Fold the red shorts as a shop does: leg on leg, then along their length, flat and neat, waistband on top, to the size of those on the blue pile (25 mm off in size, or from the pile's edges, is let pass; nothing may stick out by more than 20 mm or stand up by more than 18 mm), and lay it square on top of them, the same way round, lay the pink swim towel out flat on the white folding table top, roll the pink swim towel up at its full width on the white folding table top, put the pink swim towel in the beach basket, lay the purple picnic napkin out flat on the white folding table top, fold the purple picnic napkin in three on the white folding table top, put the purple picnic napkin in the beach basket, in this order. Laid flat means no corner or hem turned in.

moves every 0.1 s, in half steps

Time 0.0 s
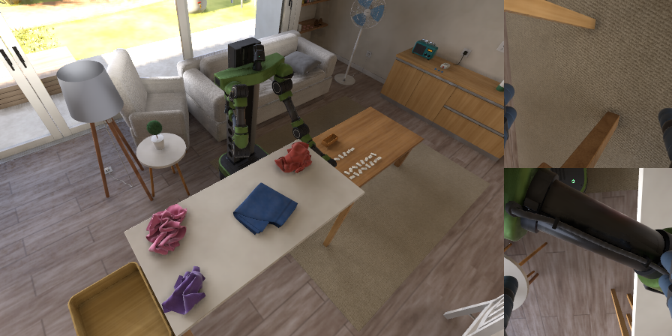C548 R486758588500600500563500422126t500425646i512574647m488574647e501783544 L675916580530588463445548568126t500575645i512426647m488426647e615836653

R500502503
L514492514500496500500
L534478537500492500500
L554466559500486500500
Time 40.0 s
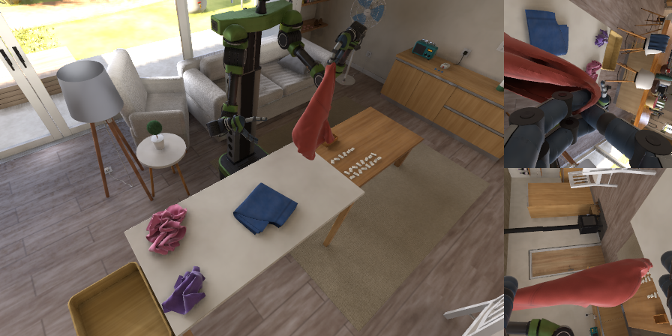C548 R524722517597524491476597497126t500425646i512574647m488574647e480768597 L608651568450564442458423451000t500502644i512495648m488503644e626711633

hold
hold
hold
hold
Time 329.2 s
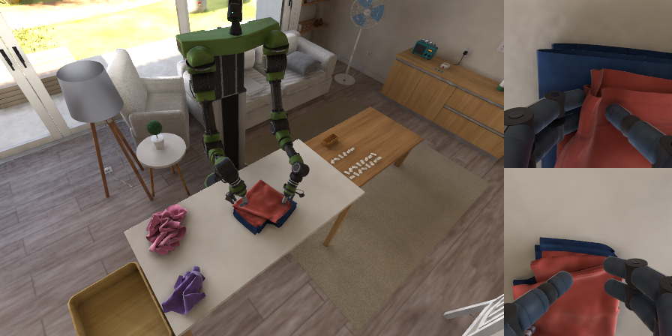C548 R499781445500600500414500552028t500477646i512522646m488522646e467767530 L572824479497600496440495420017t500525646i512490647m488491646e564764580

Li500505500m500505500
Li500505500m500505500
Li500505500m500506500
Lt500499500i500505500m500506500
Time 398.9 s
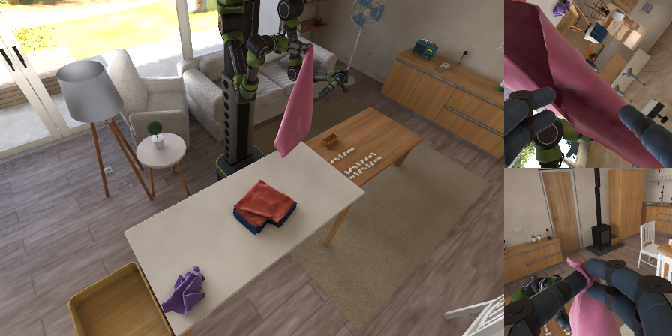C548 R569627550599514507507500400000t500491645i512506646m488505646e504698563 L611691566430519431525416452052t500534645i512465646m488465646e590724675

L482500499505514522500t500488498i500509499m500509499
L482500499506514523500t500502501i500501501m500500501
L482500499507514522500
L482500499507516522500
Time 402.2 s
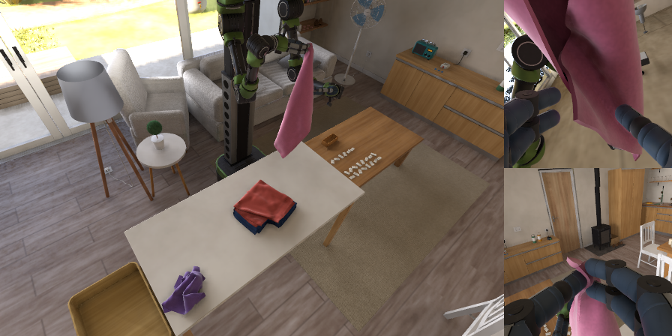C548 R569627550599514507507500400000t500491645i512506646m488505646e504698564 L596689564410479462543447427050t500534645i512467647m488467647e589723669

hold
hold
hold
hold
hold
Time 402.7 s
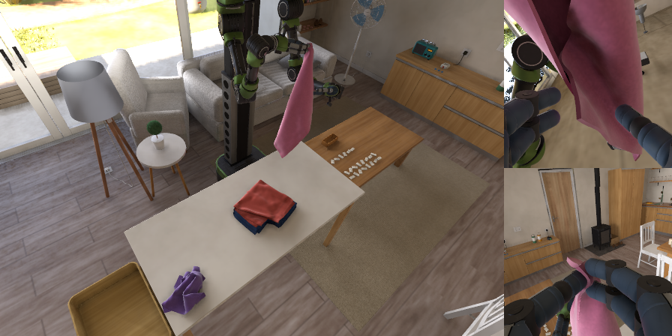C548 R569627550599514507507500400000t500491645i512506646m488505646e504698564 L596689564410479462543447427050t500534645i512467647m488467647e589723669

hold
hold
hold
hold
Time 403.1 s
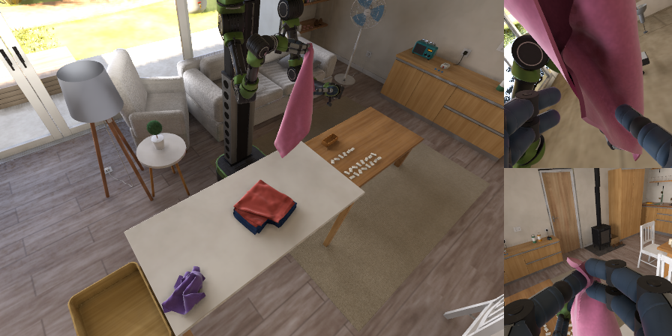C548 R569627550599514507507500400000t500491645i512506646m488505646e504698564 L596689564410479462543447427050t500534645i512467647m488467647e589723669

hold
hold
hold
hold
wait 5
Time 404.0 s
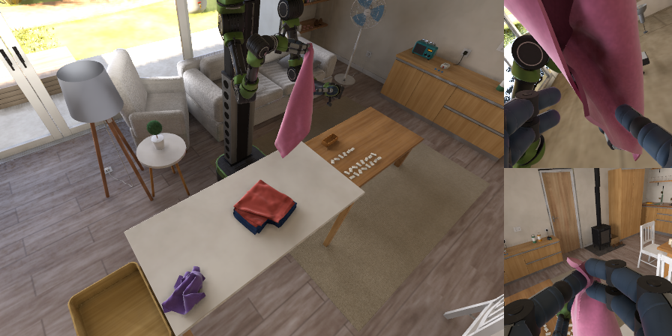C548 R569627550599514507507500400000t500491645i512506646m488505646e504698564 L596689564410479462543447427050t500534645i512467647m488467647e589723669

hold
hold
hold
hold
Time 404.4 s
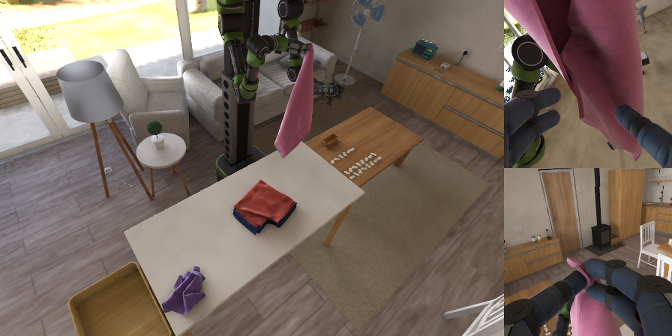C548 R569627550599514507507500400000t500491645i512506646m488505646e504698564 L596689564410479462543447427050t500534645i512467647m488467647e589723669

hold
hold
hold
hold
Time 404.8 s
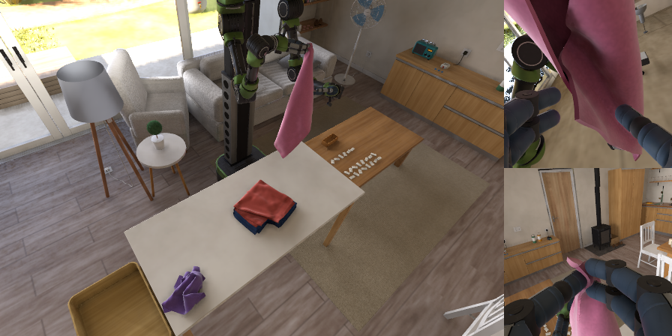C548 R569627550599514507507500400000t500491645i512506646m488505646e504698564 L596689564410479462543447427050t500534645i512467647m488467647e589723669

hold
hold
hold
hold
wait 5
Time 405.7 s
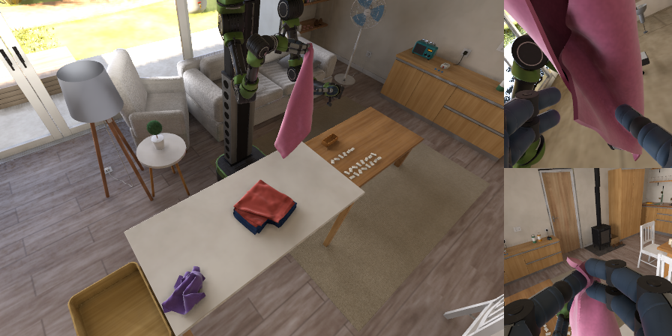C548 R569627550599514507507500400000t500491645i512506646m488505646e504698564 L596689564410479462543447427050t500534645i512467647m488467647e589723669

hold
hold
hold
hold
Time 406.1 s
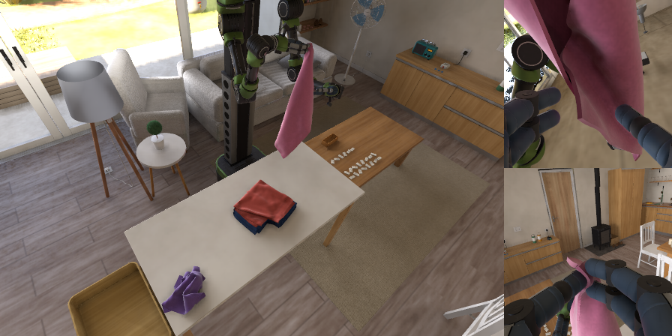C548 R569627550599514507507500400000t500491645i512506646m488505646e504698564 L596689564410479462543447427050t500534645i512467647m488467647e589723669

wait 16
L498500504
L494498505
L491498505
L491498505
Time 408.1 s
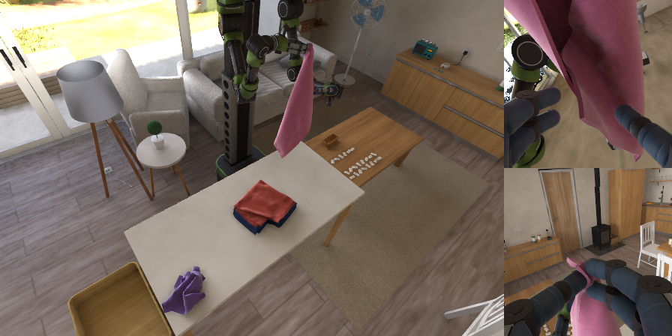C548 R569627550599514507507500400000t500491645i512506646m488505646e504698564 L595689564410479462543447427050t500534645i512467647m488467647e589723669

L491496505
L491496505
L491496505
L491496505
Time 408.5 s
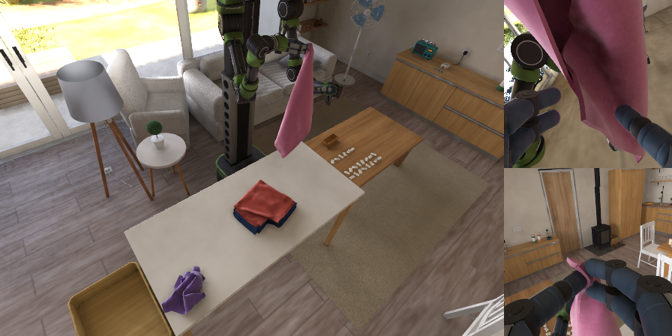C548 R569627550599514507507500400000t500491645i512506646m488505646e504698564 L593688564410479462543447427050t500534645i512467647m488467647e588723670

hold
hold
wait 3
Lt500495500i500505500m500506500
hold
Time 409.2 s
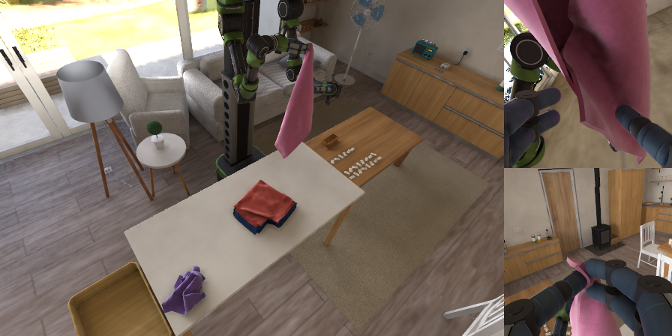C548 R569627550599514507507500400000t500491645i512506646m488505646e504698563 L593688564410479462543447427049t500533645i512468647m488468647e588723670

Lt500495500i500505500
Lt500495500i500505500m500506500
Lt500495500i500505500m500506500
Lt500495500i500505500m500506500
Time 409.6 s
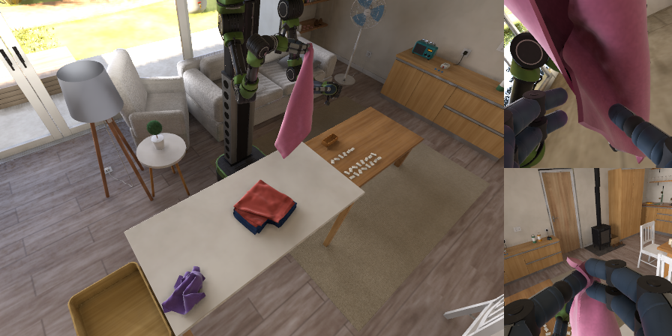C548 R569627550599514507507500400000t500491645i512506646m488505646e504698563 L593688564410479462543447427035t500527646i512474647m488475647e588723670

Lt500495500i500505500m500506500
Lt500495500i500505500m500506500
Lt500495500i500505500m500506500
Lt500495500i500505500m500506500
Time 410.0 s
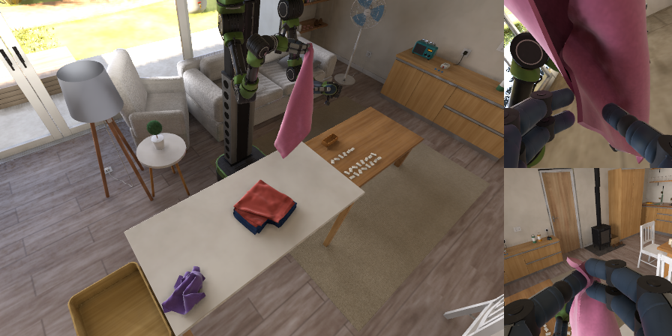C548 R569627550599514507507500400000t500491645i512506646m488505646e504698563 L593688564410479462543447427023t500521645i512480647m488482647e588723670

Lt500495500i500505500m500506500
Lt500495500i500505500m500506500
Lt500495500i500505500m500506500
Lt500495500i500505500m500506500
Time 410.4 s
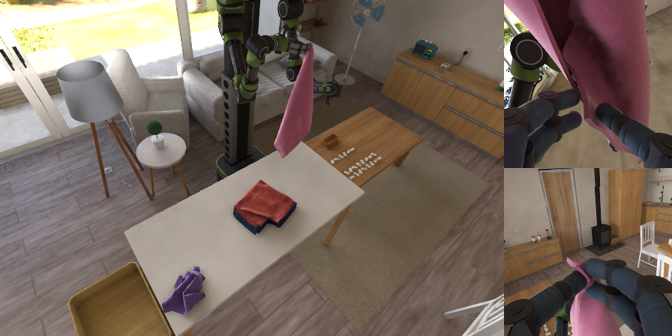C548 R569627550599514507507500400000t500491645i512506646m488505646e504698563 L593688564410479462543447427011t500515646i512485647m488488647e588723670

Lt500495500i500505500m500506500
Lt500495500i500505500m500506499
Lt500495500i500505500m500506499
Lt500495500i500506500m500506500
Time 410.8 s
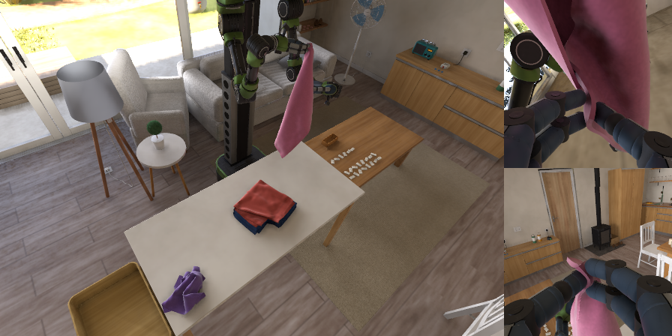C548 R569627550599514507507500400000t500491645i512506646m488505646e504698563 L593688564410479462543447427001t500510646i512490647m488494647e588723670

Lt500494500i500506500m500506500
Lt500493499i500506499
Lt500498499i500507499
Lt500493497i500505498m500508497
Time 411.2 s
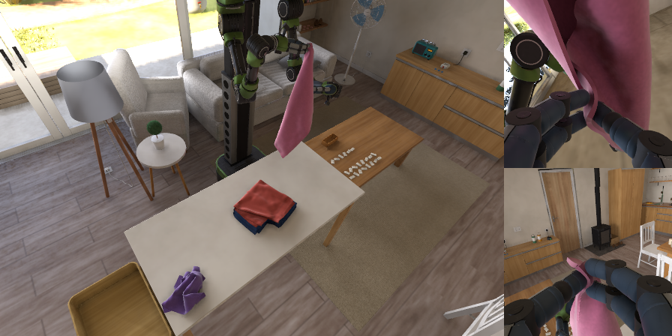C548 R569627550599514507507500400000t500491645i512506646m488505646e504698563 L593688564410479462543447427000t500509647i512493648m488495649e588723670

Lt500487494i500510496m500512495
Lt500481490i500513493m500515492
Lt500480490i500514493m500516492
hold
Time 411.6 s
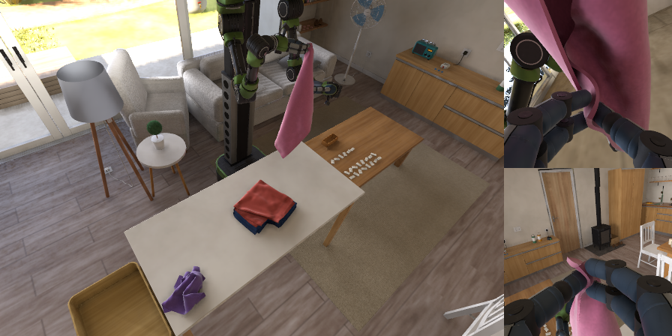C548 R569627550599514507507500400000t500491645i512506646m488505646e504698563 L593688564410479462543447427000t500509647i512495647m488497648e588723670

hold
hold
hold
hold
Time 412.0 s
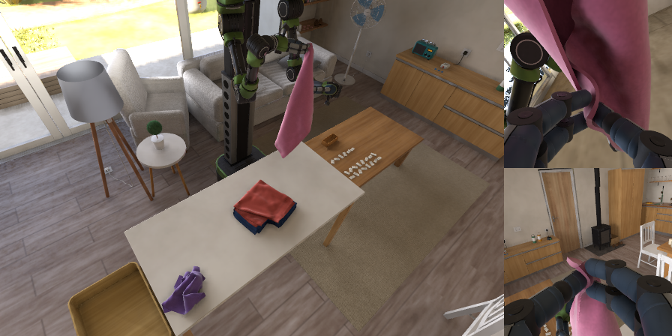C548 R569627550599514507507500400000t500491645i512506646m488505646e504698563 L593688564410479462543447427000t500509647i512495647m488497648e588723670

hold
hold
hold
hold
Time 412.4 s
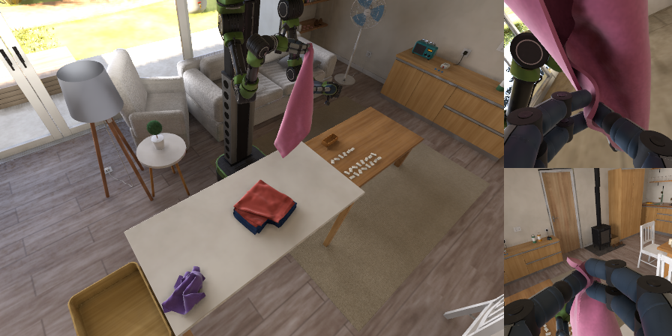C548 R569627550599514507507500400000t500491645i512506646m488505646e504698563 L593688564410479462543447427000t500509647i512495647m488497648e588723670

hold
R499502506504502502500 L502498509499500496500
R497504505508502504500 L506496513498498491500
R494508505512504506500 L509492518497496487500
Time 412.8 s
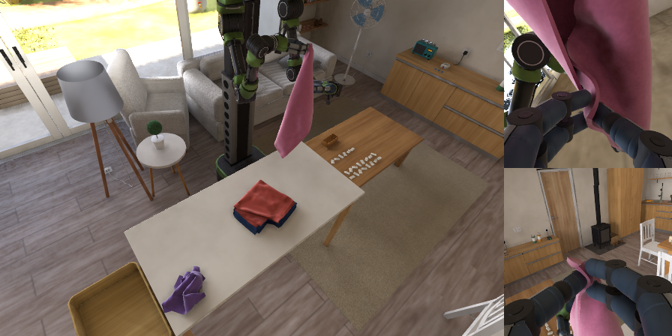C548 R569627550599515507506503400000t500491645i512506646m488505646e503699564 L593687565409482462542446427000t500509647i512495647m488497648e588723670

R494508505516504508500 L512490521496494485500
R492510506519504508500 L513490523496494482500
R491510505520504510500 L513488523496494482500
R490512503523504510500 L514488524497494480500
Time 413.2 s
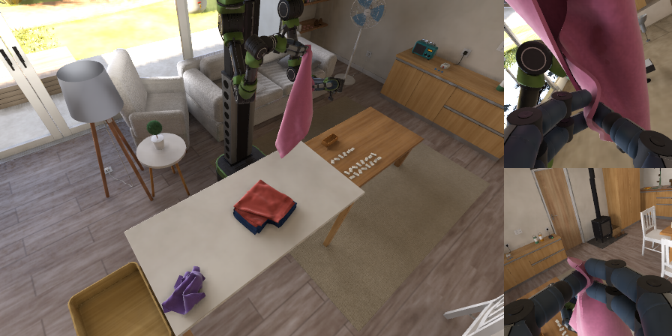C548 R567629550598519506503514401000t500491645i512506646m488505646e502700564 L595686568409489459539440430000t500509646i512495647m488497648e589724671

R490514503523504510500 L515484526497494480500
R490516503526506510500 L517482528495494478500
R490518503527506512500 L515480529496494475500
R488518504527506512500 L516480530496494475500
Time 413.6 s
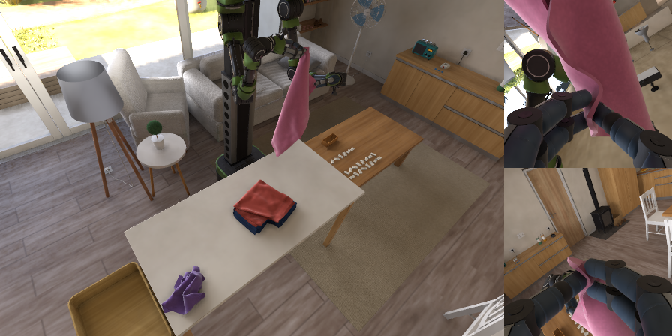C548 R566632550597524506499528404000t500491645i512505646m488505646e501702566 L597683572410500456533434432000t500509646i512495647m488497648e590724672

R488520504528506513500 L518478532495492474500
R488520504528506513500 L518476532495492474500
R488522504531506514500 L518476532495492474500
R487524506531506514500 L518474532496492472500
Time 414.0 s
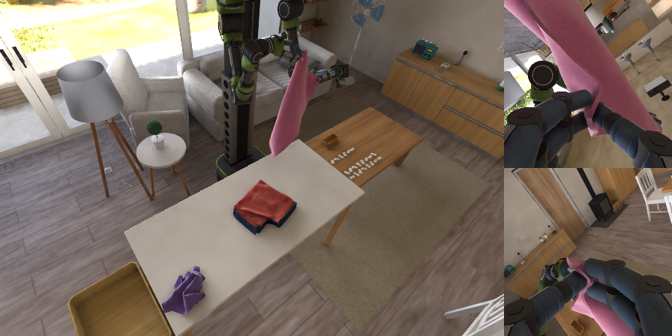C548 R564635550595530508493543410000t500491645i512505646m488505646e499704567 L600679576413512451526428436000t500509646i512495647m488497648e592723673

R487526506531506514500 L518472532496492472500
R488526504531506514500 L516470533495492471500
R488528504531506514500 L516470533495492471500
R489528506531506514500 L516470533495490471500
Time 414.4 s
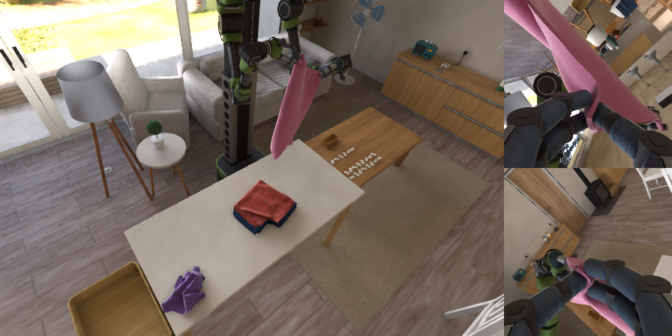C548 R562639550593535510488556418000t500491645i512505646m488506646e497706570 L603675580418523448518424438000t500508646i512495647m488497648e594723673

R489530506532506515500 L515470532495490471500
R491530507532508515500 L514470530495490471500
R492530506532508515500 L514470530495492471500
R492530506531506514500 L511468530495492471500
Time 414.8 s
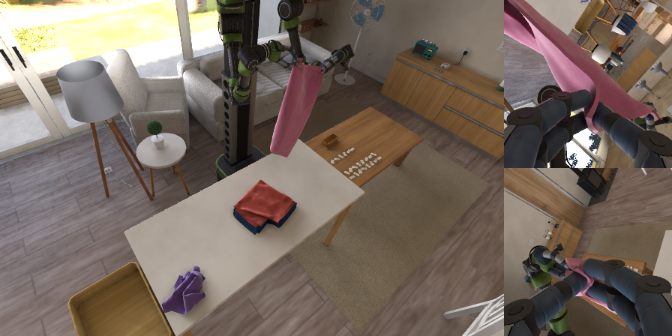C548 R560644550590541514478570432000t500491645i512505646m488506646e496709573 L606670585427535442508419441000t500508646i512494647m488497648e597722673

R493530508531506514500 L511470530495492471500
R495528509530506512500 L510470528495492474500
R496528511528506513500 L507472525495492474500
R496526511528506513500 L506472523496492475500
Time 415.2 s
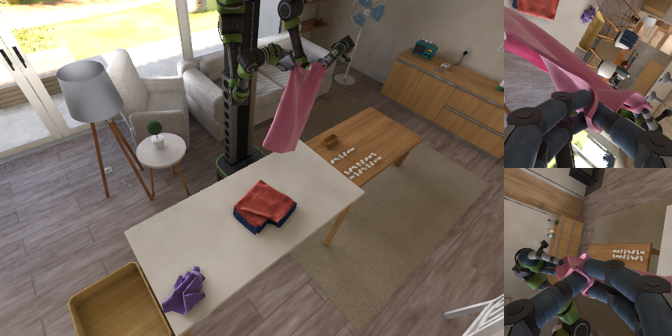C548 R559649551587545518471578445000t500491645i512504646m488506646e494712576 L607665589436544438498417444000t500508646i512494647m488497648e600720672

R497526510528506513500 L506474523496492475500
R497524510527506512500 L505474522496492475500
R497524510526506513500 L505476522496494475500
R499520508524506511500 L503478520495494478500
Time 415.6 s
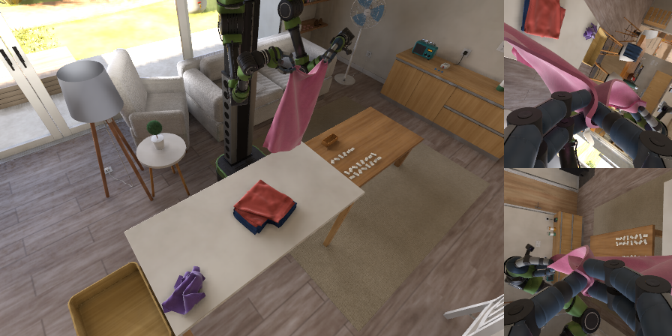C548 R559653552585548522464583458000t500491645i512504645m488506646e494714579 L608661591445551434489417445000t500508646i512494647m488497648e602719671

R499520508523504510500 L502482519497494480500
R500518510522504508500 L501484517498494481500
R500516510519504508500 L501484517496494482500
R500514510517504509500 L501484514498494484500
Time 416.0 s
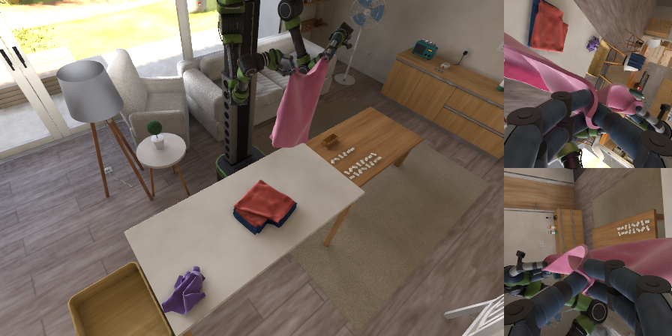C548 R559655553583549526459586470000t500491645i512504645m488506646e493715581 L609658594453555431482418446000t500508646i512494647m488497648e604718670

R499514508516504508500 L503486513496496485500
hold
R499506506 L501496507
hold
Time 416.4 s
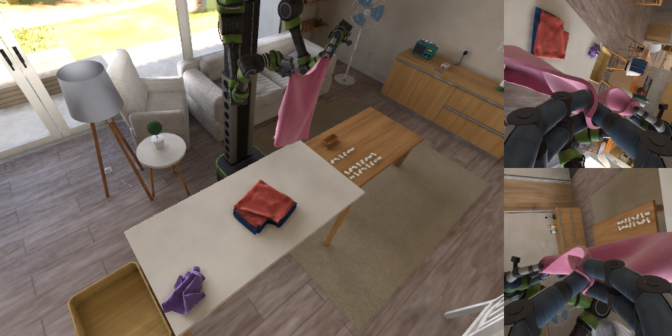C548 R559657554582550528456586475000t500491645i512504645m488506646e493716582 L609657595457557430478418447000t500508646i512494647m488497648e606717669

hold
hold
hold
hold
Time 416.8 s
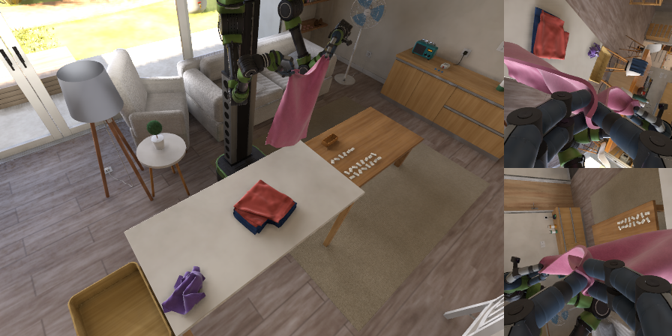C548 R559657554582550528456586475000t500491645i512504645m488506646e493716582 L609657595457557430478418447000t500508646i512494648m488497648e606717669

hold
hold
hold
hold
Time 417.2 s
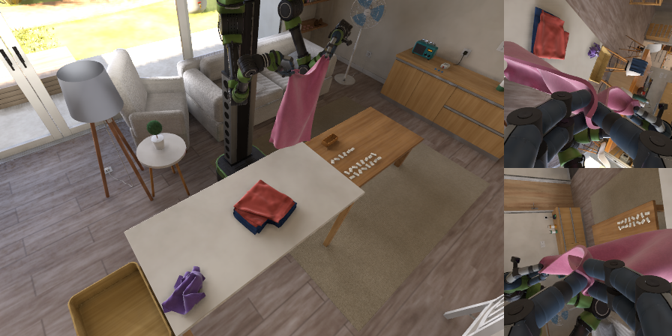C548 R559657554582550528456586475000t500491645i512504645m488506646e493716582 L609657595457557430478418447000t500508646i512494648m488497648e606717669

hold
hold
hold
hold
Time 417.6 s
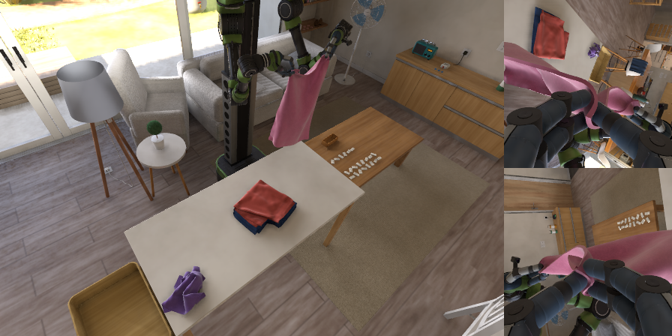C548 R559657554582550528456586475000t500491645i512504645m488506646e493716582 L609657595457557430478418447000t500508646i512494648m488497648e606717669

hold
hold
hold
hold
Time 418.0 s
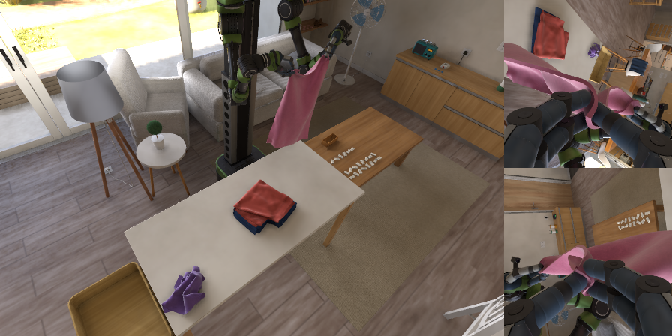C548 R559657554582550528456586475000t500491645i512504645m488506646e493716582 L609657595457557430478418447000t500508646i512494648m488497648e606717669

hold
hold
hold
hold
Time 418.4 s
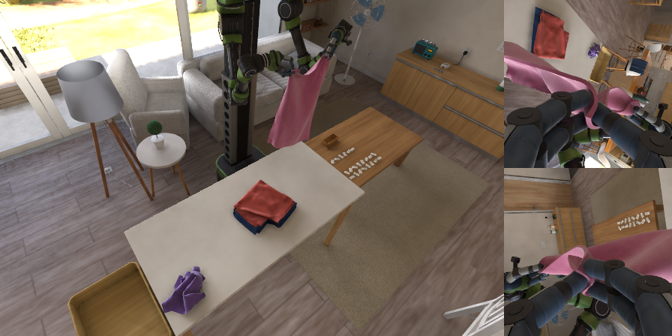C548 R559657554582550528456586475000t500491645i512504645m488506646e493716582 L609657595457557430478418447000t500508646i512494648m488497648e606717669

hold
hold
hold
hold
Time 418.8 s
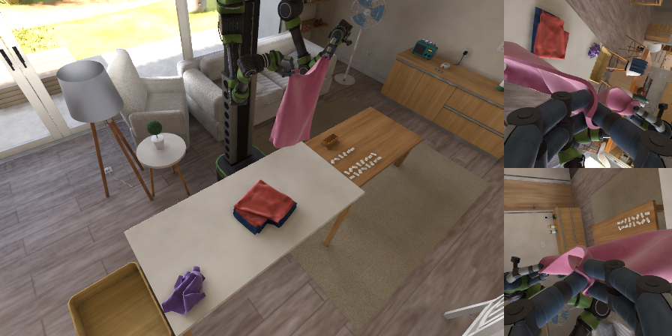C548 R559657554582550528456586475000t500491645i512504645m488506646e493716582 L609657595457557430478418447000t500508646i512494647m488497648e606717669

hold
hold
hold
hold
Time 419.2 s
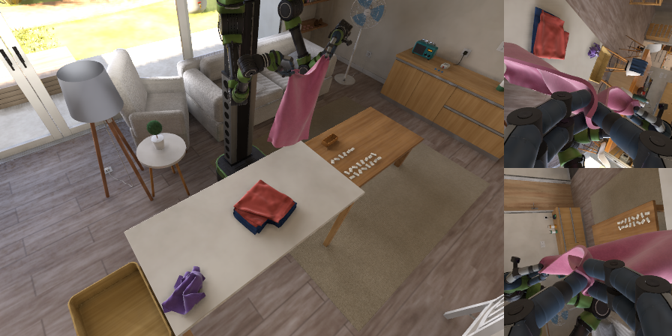C548 R559657554582550528456586475000t500491645i512504645m488506646e493716582 L609657595457557430478418447000t500508646i512494648m488497648e606717669

hold
hold
hold
hold
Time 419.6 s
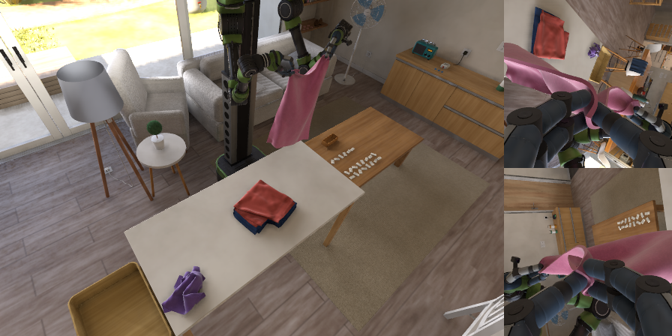C548 R559657554582550528456586475000t500491645i512504645m488506646e493716582 L609657595457557430478418447000t500508646i512494648m488497648e606717669

hold
hold
hold
hold
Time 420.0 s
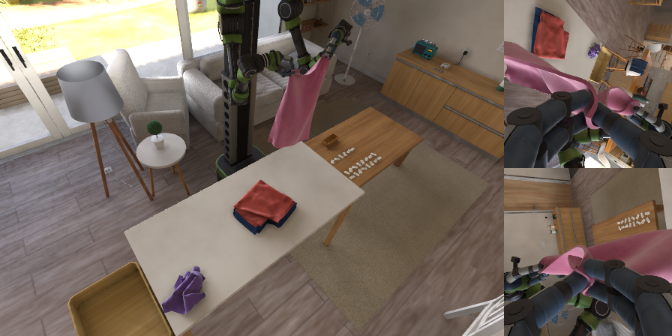C548 R559657554582550528456586475000t500491645i512504645m488506646e493716582 L609657595457557430478418447000t500508646i512494648m488497648e606717669

hold
hold
R503506498489498496500 L506506498500498497500
R507510492478496492500 L509510493
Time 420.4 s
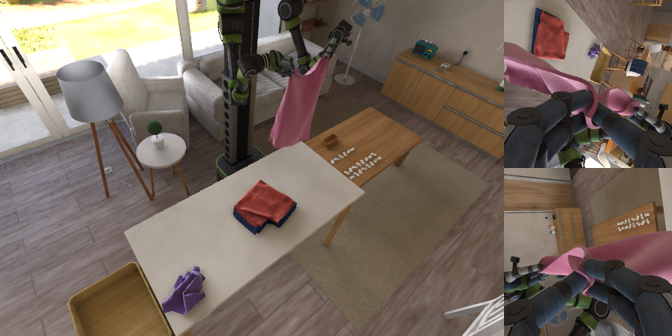C548 R559657554582550527457586473000t500491645i512504645m488506646e493716582 L610657594458557430478418447000t500508646i512494648m488497648e606717669

R511514489470496488500 L513514487
R514516486467496488500 L513516484499496498500
R516518488466496486500 L513518484498496497500
R514516486466496486500 L513518484498496497500
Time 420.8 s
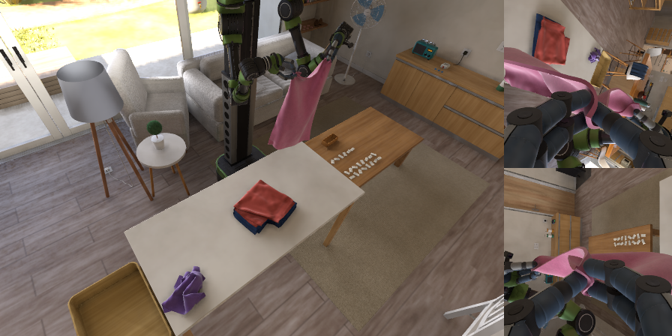C548 R561660551585548520464583457000t500491645i512504645m488506646e494717583 L612659591460557429478418447000t500508646i512494648m488497648e605717669

R513516487466494486500 L514518486498496497500
R514516486464494487500 L514516486
R514518486464496487500 L513516484498496497500
R516518488464496487500 L515516483
